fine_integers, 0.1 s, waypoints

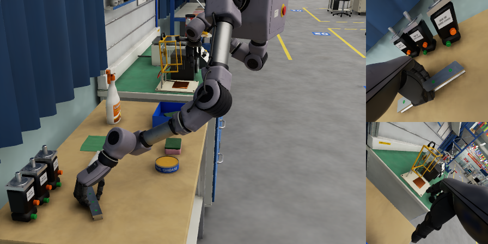R 419 -332 247, -1 -9 -100, 53 -85 7, 96, tips 15 -12 123, 26 105 124, 5 106 125, -16 106 122, -40 102 103. L 313 614 17, 0 0 -100, -66 -76 0, 24, tips 15 -26 124, 22 -65 125, 5 -66 125, -12 -66 122, -31 -61 109. Base. Camera -453 1479 750, 41 -83 -38, -89 -45 1
41885,-33164,24739,29430,8357,-547,9600,1502,-1210,12305,2592,10548,12442,500,10636,12531,-1611,10623,12173,-3973,10205,10317,31276,61444,1658,-29426,10984,40,2420,1490,-2602,12400,2206,-6491,12514,500,-6554,12517,-1242,-6555,12162,-3089,-6050,10924,0,0,0

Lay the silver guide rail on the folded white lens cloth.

41891,-33149,24740,29431,8358,-545,9600,1499,-1201,12307,2592,10539,12445,500,10631,12533,-1610,10615,12175,-3972,10200,10320,31277,61437,2475,-29433,10967,38,920,1802,-5804,11155,2007,-4693,11912,500,-5602,12157,-1244,-6083,12014,-3088,-5897,10929,-27,20,-2
